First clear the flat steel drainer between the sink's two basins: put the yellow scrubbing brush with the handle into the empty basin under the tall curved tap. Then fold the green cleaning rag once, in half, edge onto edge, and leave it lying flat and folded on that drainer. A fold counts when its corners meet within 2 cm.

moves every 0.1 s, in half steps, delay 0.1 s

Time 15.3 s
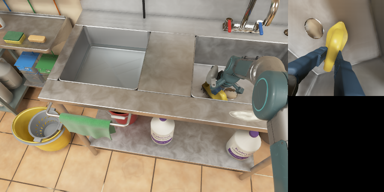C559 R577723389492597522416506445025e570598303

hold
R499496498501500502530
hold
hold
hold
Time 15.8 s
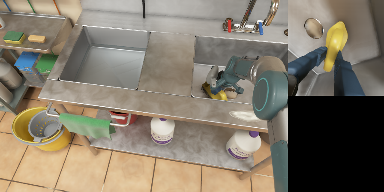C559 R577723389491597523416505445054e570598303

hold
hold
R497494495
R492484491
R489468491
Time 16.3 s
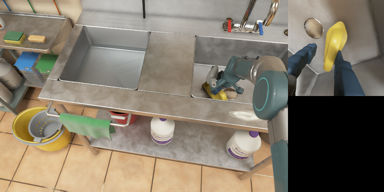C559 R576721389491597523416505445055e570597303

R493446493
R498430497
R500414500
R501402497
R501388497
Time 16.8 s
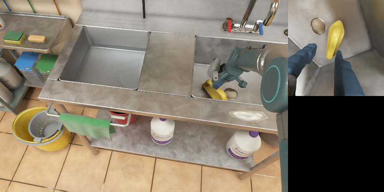C559 R576702388492597523416506445055e569582300

R501380497
R498378497
R484384491497496499500
R462394480496492498500
R436416466495486496500
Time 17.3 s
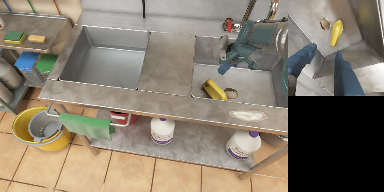C559 R573676386492597522418506444055e566562292

R412442456495480496500
R399468448495476496500
R393480447494474495500
R392484445494474495500
R392484445494476495500
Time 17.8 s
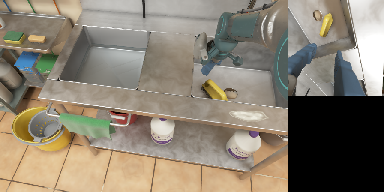C559 R546667373493598516432507427055e553550285

R394484444493476497500
R397484445493476497500
R397484445493476497500
R394486444494476495500
R395484446494474495500
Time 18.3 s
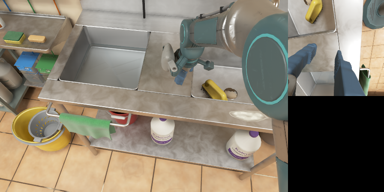C559 R519664360494599510449506414055e539544279

R394484444493474497500
R397484445493476497500
R397484445495476496500
R397486445495476496500
R393488447495476496500
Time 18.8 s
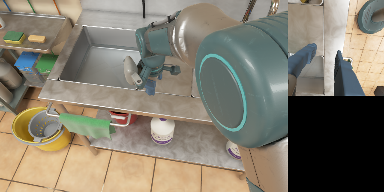C559 R495661348497600505467504406055e525541273

R395492448492474496500
R392496452492474496500
R394502454493480497500
R391506458497488499500
R391514461500496500497
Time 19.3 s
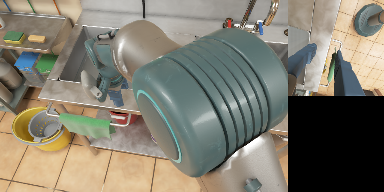C559 R467661337500600500484500401055e510545269

R390522466
R392528470
R395530475
R408528478
R430522482
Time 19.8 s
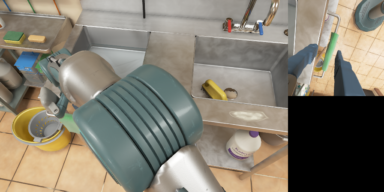C559 R440668330501600500485500401052e495557268

R459512489499500503497
R484502494
R498498497
hold
hold
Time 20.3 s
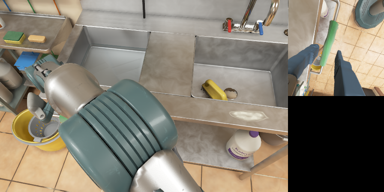C559 R435670329500600500485500401049e492561268

hold
hold
R501518504
R500540510
R498558511
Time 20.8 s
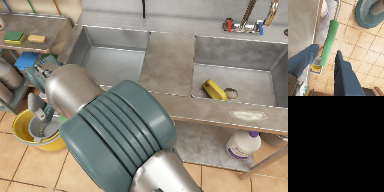C559 R434676331500600500485500401049e491564269

R498558511
R501558504
R501554502
R502546499
R502536499503500501483
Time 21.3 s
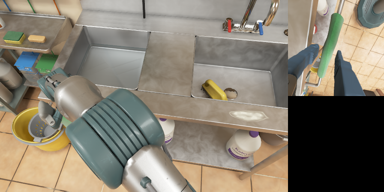C559 R434689332500600500485500401049e489574273

R503518505
R504506509501500502471
R503496515
R503496512
R501498502500500500492
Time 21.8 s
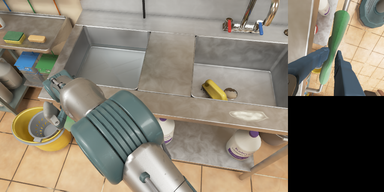C559 R434691336499600501485500401018e489576274

hold
hold
hold
hold
hold
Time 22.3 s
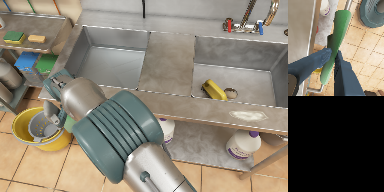C559 R434691336499600501484501401015e489577274

hold
hold
R501492494
R501486494499500498485
R501480494
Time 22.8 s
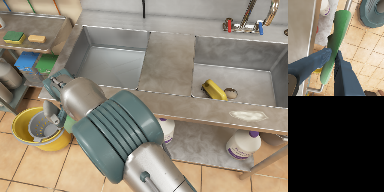C559 R434690336500600501484501401012e489576274

R501478494
R502478499
R503478501
R502478503
R502476503
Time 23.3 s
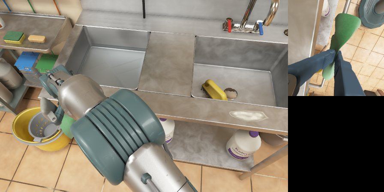C559 R434685336500600500484500401004e489574274

R503474505
R503468505
R504452502
R502436499
R502420496
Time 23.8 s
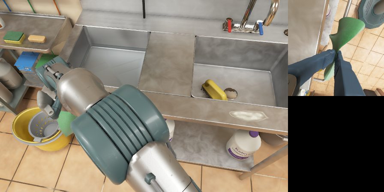C559 R435676337500600500484500401004e491569273

R502416496
R502424499
R502442499
R502466499
hold
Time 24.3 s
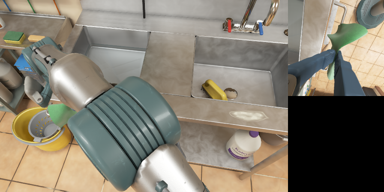C559 R435661337500600500484500401004e493562270

R502496496
hold
hold
hold
hold
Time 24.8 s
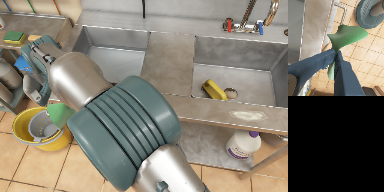C559 R435661337500600500484500401004e493562270

hold
hold
hold
hold
hold
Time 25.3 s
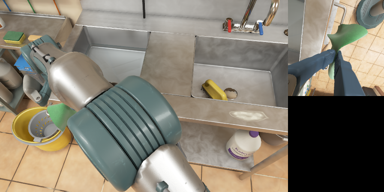C559 R435661337500600500484500401004e493562270

R505468497498500501500
R508438494494500502500
R514412493492500503500
R528412488489500502500
R555428484491500501500
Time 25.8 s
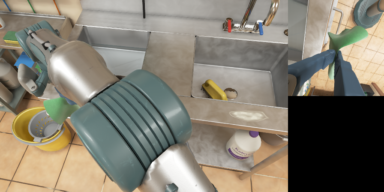C559 R437647336498600495484495401004e497556269

R581450481493498500500
R601474477
R607488476496500501500
R608498474
R608498477496500498500
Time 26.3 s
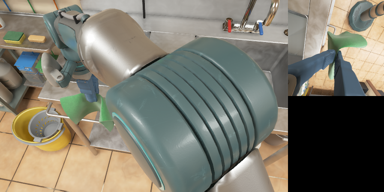C559 R463641330497600491485491402004e512540264

R607496476496500498500
R608496477
R610496476497500499500
R610498476496500501500
R605504477
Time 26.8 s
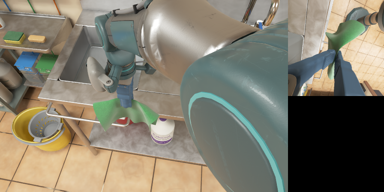C559 R490641325497599489485488402004e526529259

R602516479494500499500
R585536486
R565556492
R540572499
R523578501
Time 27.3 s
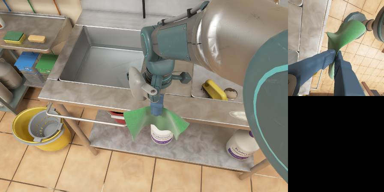C559 R506652323497599486485486402004e532529262

R512568504
R508552502
R506526501
R503508498
hold
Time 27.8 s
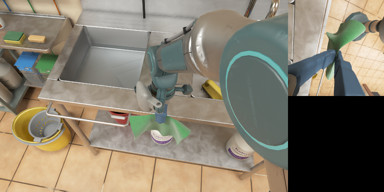C559 R508664324497599487485486402004e531534267

hold
hold
hold
hold
hold
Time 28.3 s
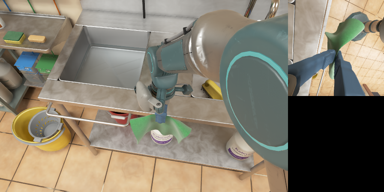C559 R508664324497599487485486402004e531534267

hold
hold
hold
hold
hold
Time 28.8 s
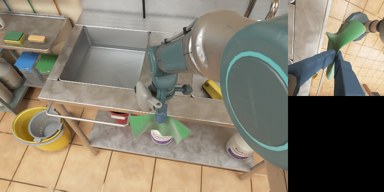C559 R508664324497599487485486402004e531534267

R504508517498494501500
R508520536497490499500
R511530551496488501500
R511530551497486499500
R511526551498486501500
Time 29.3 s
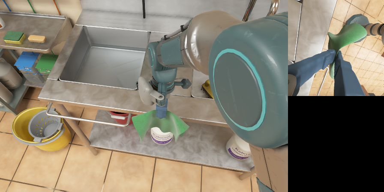C559 R509669333498599484492484402004e531542275

R511524551498486501500
R511522555498494501500
R511520558498502501500
R511516558498506501500
R511514558498506501500
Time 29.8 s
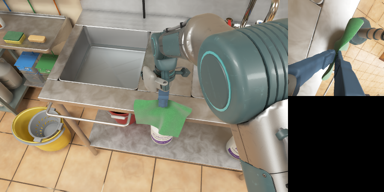C559 R512675347498598481495481402004e532555286

R511512558500506500500
R511512558499506498500
R511510558500506500500
R509512559500508500500
R510510561503508501500
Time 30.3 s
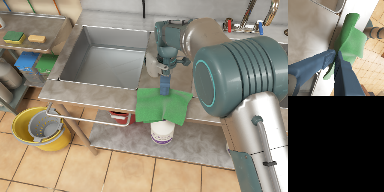C559 R514679364498598480489480403004e533569294

R512510560504506499500
R512508560507506500500
R510506561509506499500
R510504564516504499500
R511504563522502497500
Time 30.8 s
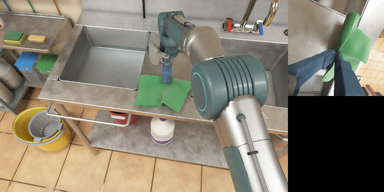C559 R516681381498599488485488402004e534585300

R512502553522502497500
R510500539519500496500
R505500521512500499500
hold
hold
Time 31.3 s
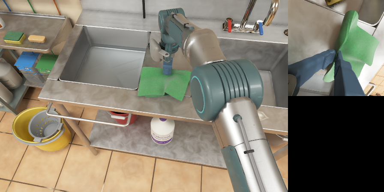C559 R518681388499600498485498401004e535587300

hold
R502498496502500499516
hold
hold
hold
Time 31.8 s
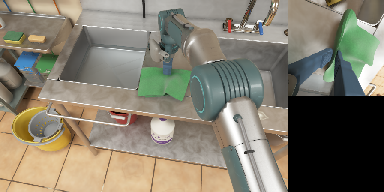C559 R518682388500600498485498401021e535586300

R502496496501500502520
hold
hold
hold
R501496497500500500510
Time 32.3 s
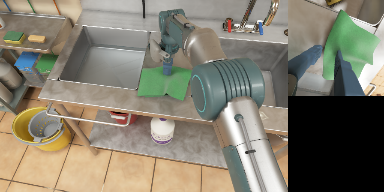C559 R518682388499600499485499401041e535585300

hold
hold
hold
R503474491502500499495
R506448481506500498487
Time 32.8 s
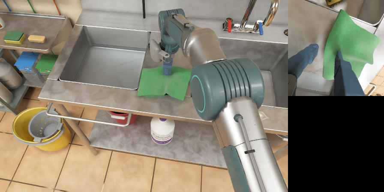C559 R518679387500600499485499401049e535584300

R507428461513500498500
R509432438519500496493
R511454417524502496500
R512478404527502496495
R514496396528500495500
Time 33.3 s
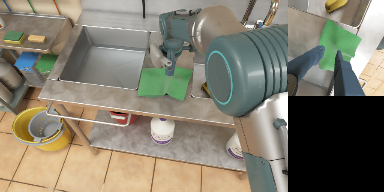C559 R520668370502598519484519403029e535552284

R514498396527500494496
R511498406524500496500
R510498418521500495500
R511500432519500496495
R509504446515500497500
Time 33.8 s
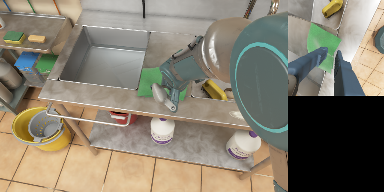C559 R522668349505592539486539409020e534535269

R508506458511502498500
R506510467511502498500
R506510467511500498500
R506510467511500498500
R506510467511500498500
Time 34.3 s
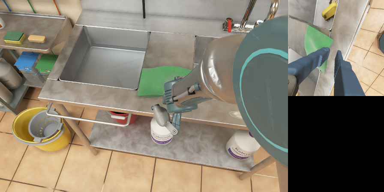C559 R523671341507588547487547413020e533532266

R507520468513500498500
R507528468516500499500
R506534467519500499500
R506536467521500498500
R508550463522500497500
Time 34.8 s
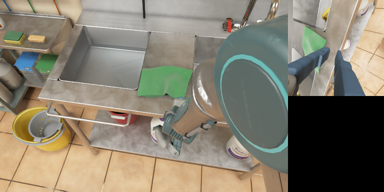C559 R524678334509581558488558420020e529536269

R512562460525500498500
R510558464522500497500
R506542474518500498500
R504520485511500498500
hold
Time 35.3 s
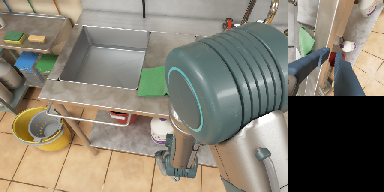C559 R526691327510571570489571430020e520551279

hold
R502498499
hold
hold
R502486496496496498497
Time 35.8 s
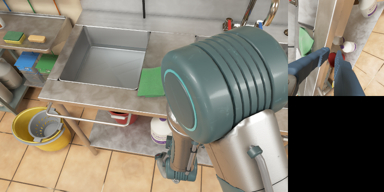C559 R526691327511571570489571430020e520551279

R501472494491490497495
R499462496487486495500
R497460499485484493497
R493458505487484495500
R492454513488482493500
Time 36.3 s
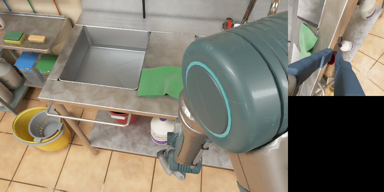C559 R525682327506578563502563422012e526540272

R489454522489480495500
R484454530489478495496
R482456537491478497500
R478458546491476497500
R477460555491474497500
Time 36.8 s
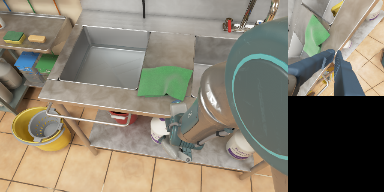C559 R521672336499582557518556419005e533532265

R474464561491472497495
R473468567493470497500
R471476568494470499500
R477482555496476498500
R485488539496484498500
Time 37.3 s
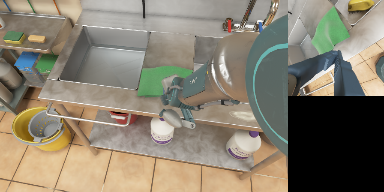C559 R515666352488586550539550423000e536533267

R489492527498488497500
R488492525497488499500
R488492525498488501500
R486494536498484501500
R482500551497474499500
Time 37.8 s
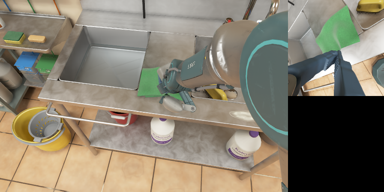C559 R511665360483588545550547427000e536536271

R478504563494468499500
R478510563493464497500
R481514557494464499500
R484518547493464500500
R487522538493464500500
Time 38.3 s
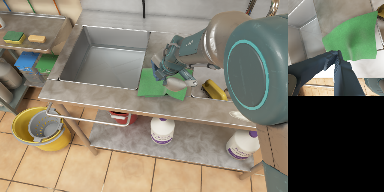C559 R507669374474590534569542441000e537548282

R489524527493464500500
R492526517494466502500
R495526511492468503500
R498528504494472502500
R499526498494480502500
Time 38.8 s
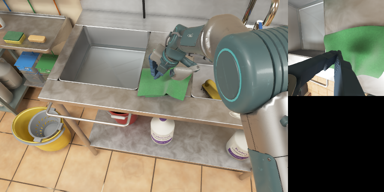C559 R504676379466592518584539461000e539561291

R500520493496490501500
hold
hold
hold
hold
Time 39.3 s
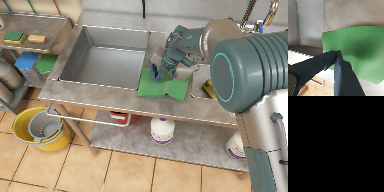C559 R504679379465593515585538464000e539564293

hold
R502502499
R502506499
R501510497
R501508497
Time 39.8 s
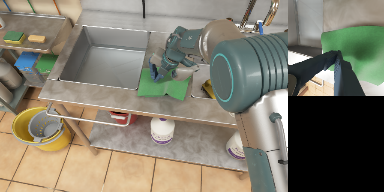C559 R504681379465593515585538464000e539565293

R501510497
R502510496
R502510496
R502508496
R502504499
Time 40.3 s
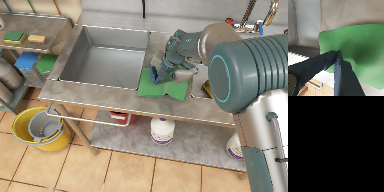C559 R504684379465593515585538464000e539566294

hold
R502496496
hold
hold
R502498499
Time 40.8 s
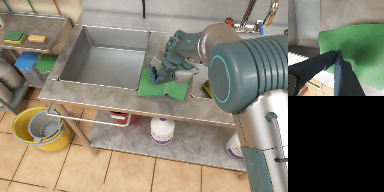C559 R504684379465593515585538464000e539566294

hold
hold
R504498499500498500500
R515498504500494500500
R527498511500488500500
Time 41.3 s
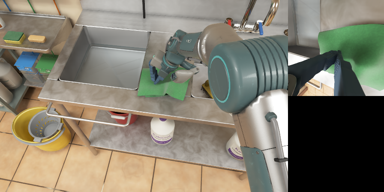C559 R505684379465593514586538465000e539567294

R537498516500486500500
R537500516500484500500
R537498516500484500500
R537498516500486500500
R537498516500486500500
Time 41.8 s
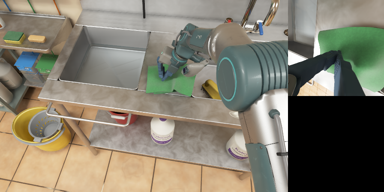C559 R514684384464593509590537477000e545573297

R537498516503486501500
R533498513502486499500
R528498510500490500500
R517498503500494500500
hold
